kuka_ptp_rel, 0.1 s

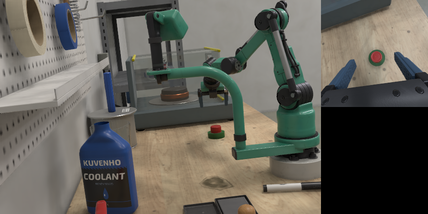R joints -30 18 126 -25 62 -134, 385 144 134, 59 -10 -80, -16 -99 0, 76. Camera -964 372 391, 98 -3 -18, -5 -99 -11

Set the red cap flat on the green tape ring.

END
